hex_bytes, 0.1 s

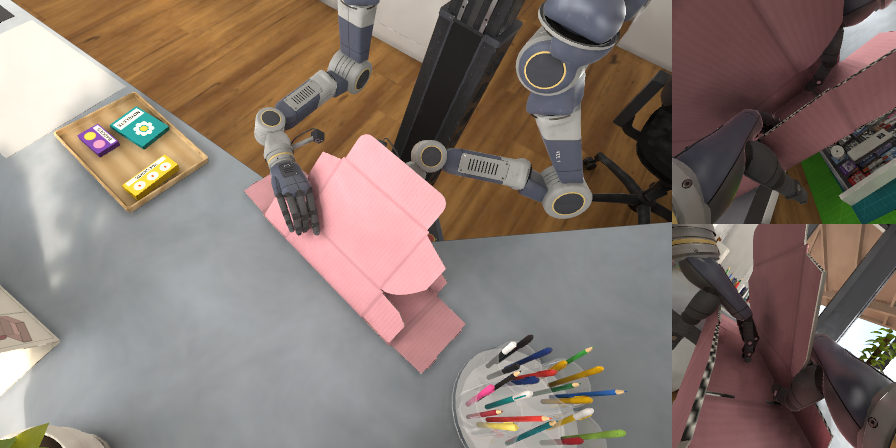R 23 761 450, 25 72 -64, 26 -69 -68, 38, tips 15 27 123, 21 96 127, 4 63 125, -12 78 122, -28 90 109. L 141 803 452, -19 96 -19, 69 27 68, 96, tips 15 13 123, 21 -106 124, 3 -106 126, -12 -106 121, -28 -103 103. Base. Camera 1554, 10 86 51, 99 -11 0

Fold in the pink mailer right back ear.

7F580380680E804817B567F680F7FC8008008007FF7F380080080080080080080080080080080080080012F800800800800800800800800800800800800800800800800800800
